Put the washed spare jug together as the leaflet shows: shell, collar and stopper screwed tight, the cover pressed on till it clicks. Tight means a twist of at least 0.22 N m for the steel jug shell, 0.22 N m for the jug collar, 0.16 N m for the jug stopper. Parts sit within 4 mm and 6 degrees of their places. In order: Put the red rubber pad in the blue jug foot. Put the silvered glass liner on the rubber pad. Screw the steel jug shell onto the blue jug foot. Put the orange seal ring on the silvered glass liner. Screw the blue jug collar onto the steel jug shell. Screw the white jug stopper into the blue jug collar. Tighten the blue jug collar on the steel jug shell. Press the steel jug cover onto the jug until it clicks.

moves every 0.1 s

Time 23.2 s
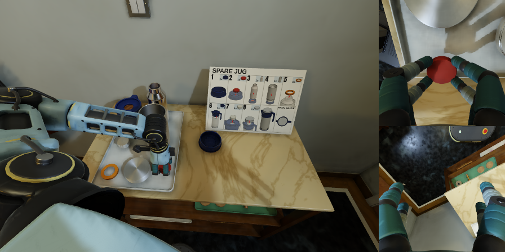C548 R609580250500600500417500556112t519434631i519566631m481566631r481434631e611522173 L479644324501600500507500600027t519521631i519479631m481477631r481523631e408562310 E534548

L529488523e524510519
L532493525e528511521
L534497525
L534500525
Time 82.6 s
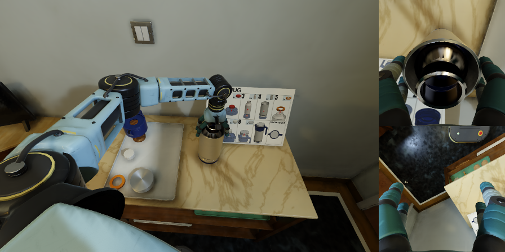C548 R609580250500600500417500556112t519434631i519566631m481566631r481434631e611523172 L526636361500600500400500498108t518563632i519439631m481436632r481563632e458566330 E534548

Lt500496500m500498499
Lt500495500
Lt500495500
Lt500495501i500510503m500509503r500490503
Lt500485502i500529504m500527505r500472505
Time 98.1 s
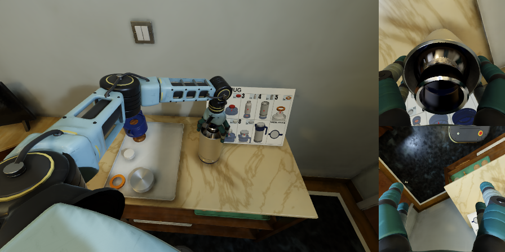C548 R609579250500600500417500556112t519434631i519566631m481566631r481434631e611522173 L527637362500600500418500557098t519558632i519444632m481442632r481556632e459566330 E534548

L499504499500512500500
Li501545498m501544499r501457499
hold
hold
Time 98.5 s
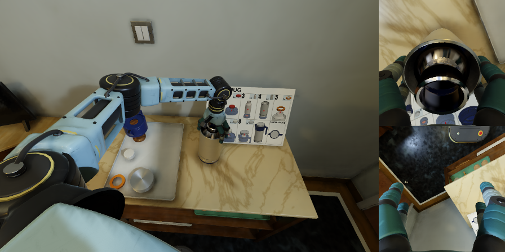C548 R609579250500600500417500556112t519434631i519566631m481566631r481434631e611522173 L527637362500600501422500563098t519558632i519444632m481442632r481556632e459566330 E534548

L498504499499505500500
L498504500499511500500
L498504500500519500500
L499504499500524500500
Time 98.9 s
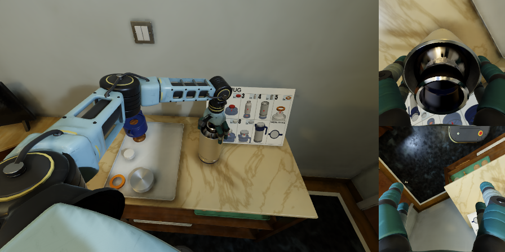C548 R609580250500600500417500556112t519434631i519566631m481566631r481434631e611522173 L527637362500600500432500573098t519558632i519444632m481442632r481556632e459566330 E534548

L499504499500528500500
L498504500499530500500t498472502i501545498m501544500r501457499
L498504500500530500500i501545498m501544500r501457499
L499504499500529500500i501545498m501544500r501457499
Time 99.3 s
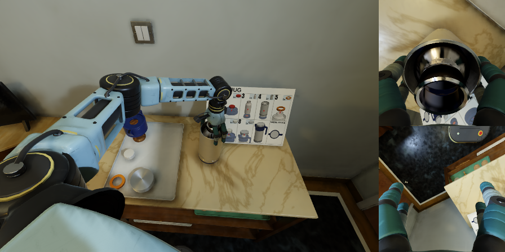C548 R609579250500600500417500556112t519434631i519566631m481566631r481434631e611522173 L527637362501600500460500592098t519558632i519444632m481442632r481556632e459566330 E534548

L499504499500525500500t499471502i501545498m501544500r501457499
L498505499500520500500i501545498m501544500r501457499
L498505499500512500500i501545498m501544500r501457499
L498504499500506501500i501545498m501544500r501457499
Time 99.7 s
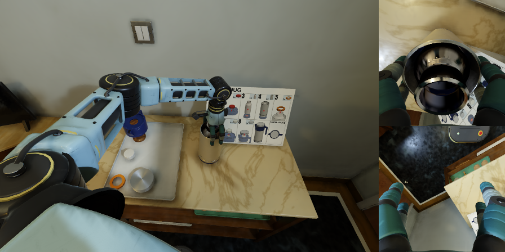C548 R609579250500600500417500556112t519434631i519566631m481566631r481434631e611522173 L527637362501600500480500598098t519558632i519444632m481442632r481556632e459566330 E534548

Li501545498m501544500r501457499
Li501545498m501544500r501457499
Li501545498m501544500r501457499
Li501545498m501544500r501457499
L498504500500503500500i501545498m501544500r501457499
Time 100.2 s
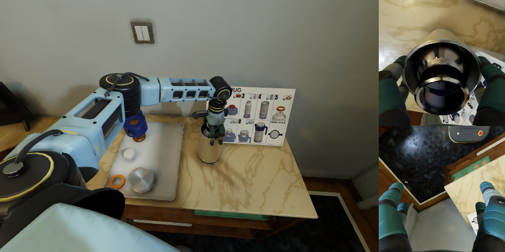C548 R609579250500600500417500556112t519434631i519566631m481566631r481434631e611522173 L527637362500600500481500598098t519558632i519444632m481442632r481556632e459566330 E534548

L498504500500507500500i501545498m501544500r501457499
L498504500500514500500i501545498m501544500r501457499
L498504499500521500500i501545498m501544500r501457499
L498504499500527501500i501545498m501543500r501457499
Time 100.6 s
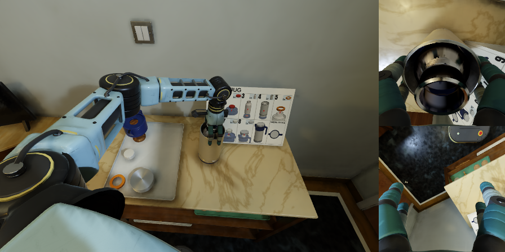C548 R609579250500600500417500556112t519434631i519566631m481566631r481434631e611522173 L527637362501600500498500600098t519558632i519444632m481442632r481556632e458566330 E534548

L498504499500529501500i501545498m501543500r501457499
L498504500500530501500i501545498m501543500r501457499e503498500
L498504500500530500500i501545498m501543500r501457499e502498500
L498504500500528500500i501545498m501543500r501457499
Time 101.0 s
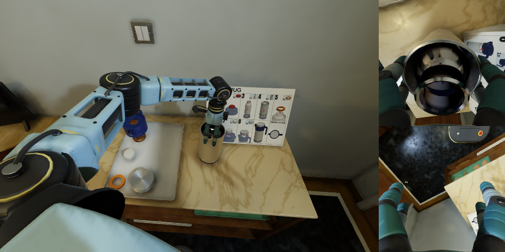C548 R609580250500600500417500556112t519434631i519566631m481566631r481434631e611523173 L527637362500600500532500595098t519558632i519444632m481442632r481556632e459565330 E534548

L498504499500523500500i501545498m501543500r501457499
L499504499500516500500i501545498m501543500r501457499
Li501545498m501543500r501457499
Li501545498m501543500r501458499
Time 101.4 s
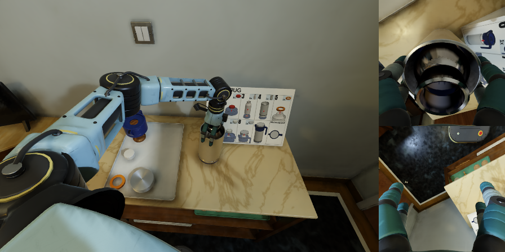C548 R609580250500600500417500556112t519434631i519566631m481566631r481434631e611523173 L527638361501600500548500588098t519558632i519444632m481442632r481556632e459565330 E534548

Li501545498m501543500r501458499
Li501545498m502543500r501458499
Li501545498m502543500r502458499
L498504500500501500500i501545498m502543500r502458499
L498504500500505500500i501545498m502543500r502458499
L498504500500511500500i501545498m502543500r502458499
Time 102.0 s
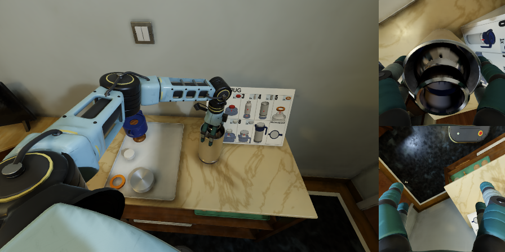C548 R609580250500600500417500556112t519434631i519566631m481566631r481434631e611523173 L527638361501600500551500586098t519558632i519444632m481442632r481556632e459565330 E534548

L498504500500518500500i502545498m502543500r502458499
L499504500500524500500i502545498m502543500r502458499
L498504500500528500500i502545498m502543500r502458499
L498504500500530500500i502545498m502543500r502458499
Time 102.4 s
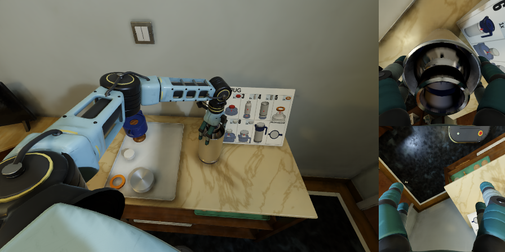C548 R609580250500600500417500556112t519434631i519566631m481566631r481434631e611523173 L527638361500600499572500569098t519558632i519444632m481442632r481556632e459565331 E534548

L498504499500530500500i502545498m502543500r502458499
L499504499500529500500i502545498m502543500r502458499
L499504499501525500500i502545498m502543500r502458499
L499504499500520500500i502545498m502543500r502458499
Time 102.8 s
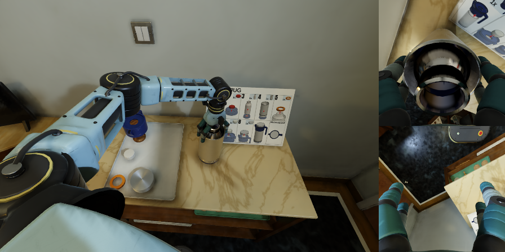C548 R609580250500600500417500556112t519434631i519566631m481566631r481434631e611523173 L527638361500600500590500543098t519558632i519444632m481442632r481556632e459565330 E534548

L499504499500512500500i502545498m502543500r502458499
L499504500500506500500i502545498m502543500r502458499
Li502545498m502543500r502458499
Li502545498m502543500r502458499
Li502545498m502543500r502458499
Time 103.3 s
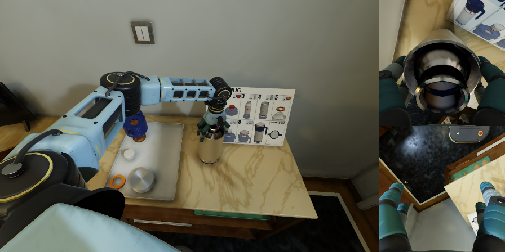C548 R609580250500600500417500556112t519434631i519566631m481566631r481434631e611523173 L527638361500600500593500536098t519558632i519444632m481442632r481556632e459565331 E534548

Li502545498m502543500r502458499
L498504499500503500500i502545498m502543500r502458499
L498504499500508500500i502545498m502543500r502458499
L499504499500516500500i502545498m502543500r502458499
L499504500500524500500t499470502i502545498m502543500r502458499
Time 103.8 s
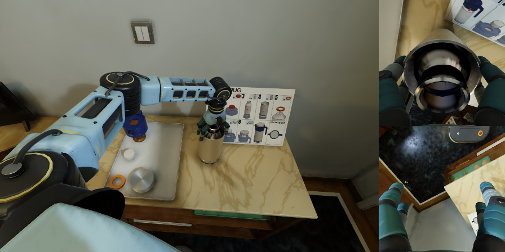C548 R609580250500600500417500556112t519434631i519566631m481566631r481434631e611523173 L527638361500600500596500528098t519558632i519444632m481442632r481556632e459565330 E534548

L499504500500530500500i502545498m502543500r502458499
L499504499500533500500i502546498m502543500r502458499
L499504499500534500500i502546498m502543500r502458499
L498504499500534500500i502546498m502543500r502458499
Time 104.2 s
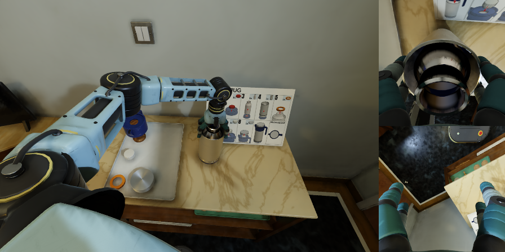C548 R609580250500600500417500556112t519434631i519566631m481566631r481434631e611523173 L527638361500600500600500493098t519558632i519444632m481442632r481556632e459565331 E534548

L498505499500531500500i502546498m502543500r502458499
L499505499500526500500i502546498m502543500r502458499
L499505499500518500500i502546498m502543500r502458499
Li502546498m502543500r502458499
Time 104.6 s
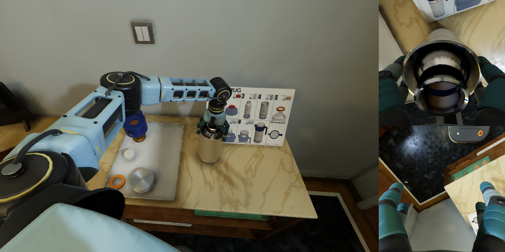C548 R609580250500600500417500556112t519434631i519566631m481566631r481434631e611523173 L527638361500600500593500462098t519558632i519444632m481442632r481556632e459565331 E534548

Li502546498m502543500r502458499
Li502546498m502543500r502458499
Li502546498m502543500r502458499
Li502546498m502543500r502458499
L499505499500502500500i502546498m502543500r502458499
L499505499500506500500i502546498m502543500r502458499
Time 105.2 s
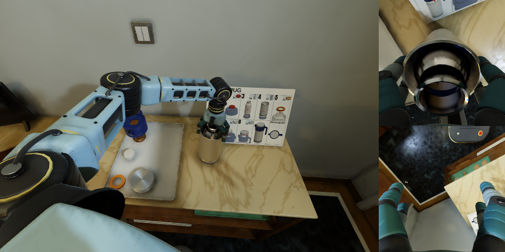C548 R609580250500600500417500556112t519434631i519566631m481566631r481434631e611523173 L527638361500600500591500459098t519558632i519444632m481442632r481556632e459565331 E534548

L499505499500511500500i502546498m502543500r502458499
L499505499500518500500i502546498m502543500r502458499
L498505500500524500500i502546498m502543500r502458499
L498505500500529500500i502546498m502543500r502459499
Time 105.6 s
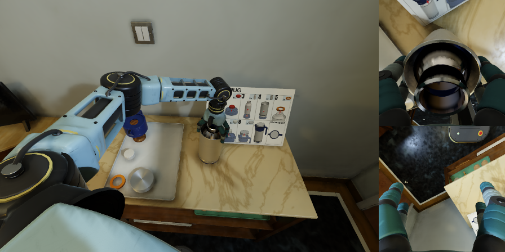C548 R609580250500600500417500556112t519434631i519566631m481566631r481434631e611523173 L527638361500600500583500445098t519558632i519444632m481442632r481556632e459565331 E534548

L498505500500530500500i502546498m502543500r502459499
L499505499500531500500i502546498m502543500r502458499
L499505499500530500500i502546498m502543500r502459499
L499505499500527500500i502546497m502543499r502459499
